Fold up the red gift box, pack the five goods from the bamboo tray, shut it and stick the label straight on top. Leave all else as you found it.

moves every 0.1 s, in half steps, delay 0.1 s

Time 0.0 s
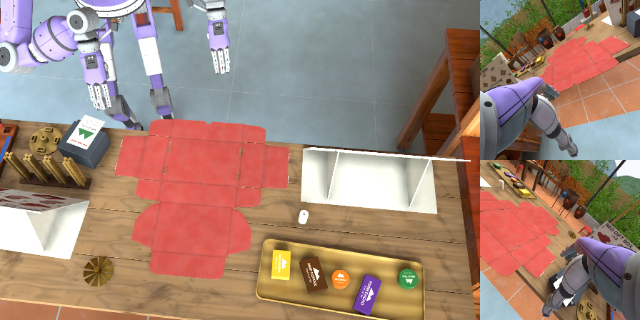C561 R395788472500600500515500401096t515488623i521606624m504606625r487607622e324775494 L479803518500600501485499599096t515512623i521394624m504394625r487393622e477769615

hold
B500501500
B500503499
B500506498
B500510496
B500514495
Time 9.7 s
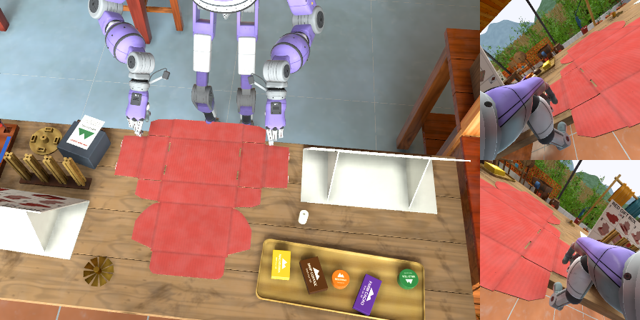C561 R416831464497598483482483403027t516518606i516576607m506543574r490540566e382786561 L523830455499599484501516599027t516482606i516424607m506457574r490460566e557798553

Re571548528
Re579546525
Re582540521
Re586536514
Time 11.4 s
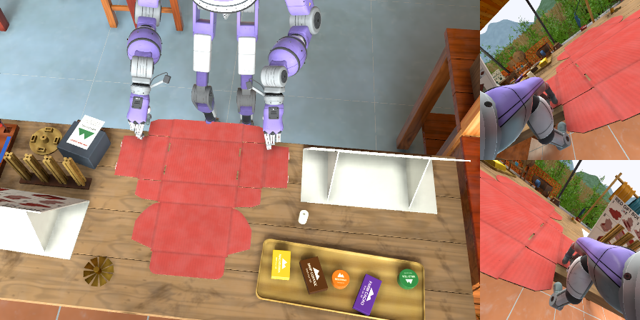C561 R416837465497598483482482403027t515518606i516576607m506543574r490540566e415803571 L521837455499599484501516599027t515482606i516424607m506457574r490460566e555799554

R514498499t503499500e494500499 L486498501t503501500
R510486499t506499500e490498499 L488486501t506501501
R510472499t508499501 L488472501t508501501
R514460499498500498500 L484460501
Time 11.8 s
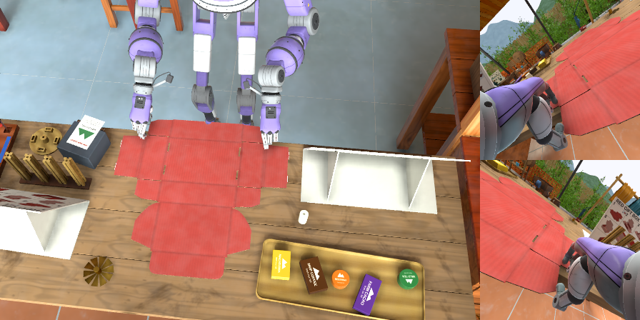C561 R418836465496598483482482403026t511518606i516576607m506543574r490540566e414803571 L519836455500599484501516599026t511482606i516424607m506457574r490460566e554800554

R522452498t509499500 L476452502t509501500
R532450495t510498500e500500480 L464448503
R540456494 L456454502t510502500
R548468496502496498500t511498500 L448464503500504500500t511502500
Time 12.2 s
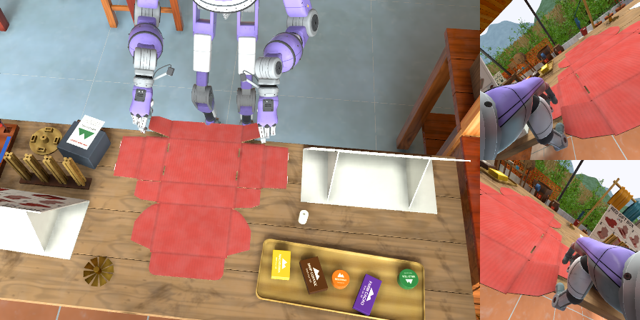C561 R421826465497598481483481403026t512518606i516576607m506543574r490540566e414802569 L516826456500599483501517599026t512482606i516424607m506457574r490460566e552800552

R556478493502490498500 L442478503500508500500t512502500
R560496493500480500500t509498500 L440498503500518502500
R559514491500472500500 L442516501500528502500
R561528489500466500500 L440530501500534500500
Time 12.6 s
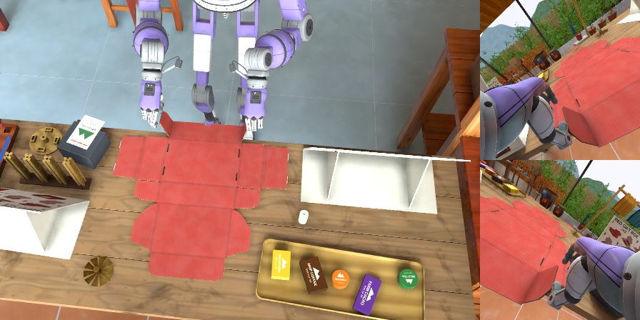C561 R432818465499598482491482402027t519517606i516576607m506543574r490540566e415802564 L505818457498599483509517598027t520483606i516424607m506457574r490460566e548800547

R565538486500466500500 L438540500500536498500t503502500
R565544488500466502500t500498501 L436540502498534498500t500502501
R566530494498468500500t500499500 L439530510498532500500t499501500
R560540499498472500500t499500500 L443542513500528500500t497501500
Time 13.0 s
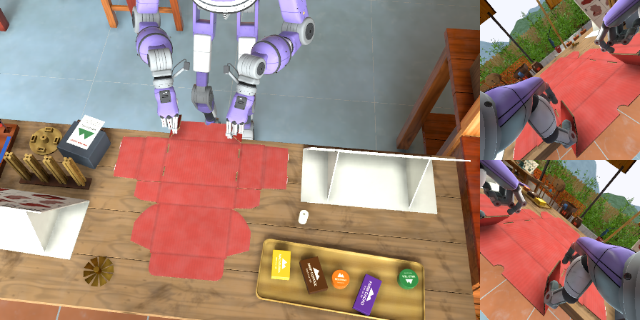C561 R446825462503599483516483403028t523516607i516576607m506543574r490540566e414802561 L491824458494599485534516593028t525483606i516424607m506457574r490460566e548800544

R550550498498478498500t497500500 L455550508500522500500t496501500
R528534498t497500500 L474534504t496500500
R510514499t496501500 Lt495500500
R500502500500500500500t494501500 Lt494499500
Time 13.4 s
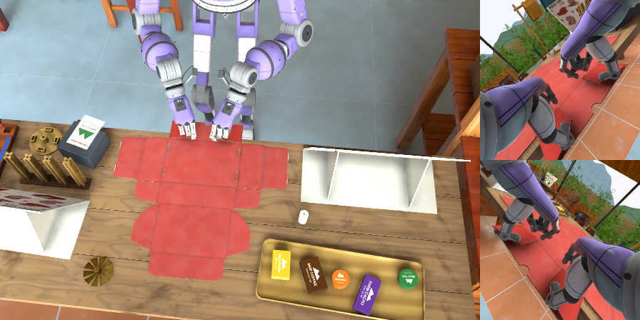C561 R456833462506598483531482407028t521516607i516576607m506543574r490540566e415802560 L482833460492599486548516586029t521484607i516424607m506457574r490460566e546800543

Rt494501500
Lt496499500
R500496500 L500496500
R504462504498500500500 L494462503498502502500
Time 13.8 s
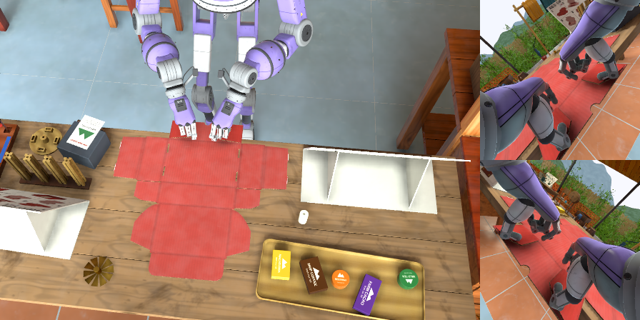C561 R456833462506598483531482407027t515517607i516576607m506543574r490540566e415802560 L482833460492599486548516586028t515483607i516424607m506457574r490460566e546800543

R509424505496500498500 L492424505496500502500t500500499
R497418494496502498500t501500500 L501420494496498502500t502500500
R480432480498506498500t502500500 L514434477496494502500
R456458462500510500500 L534458451500490500500t502500500
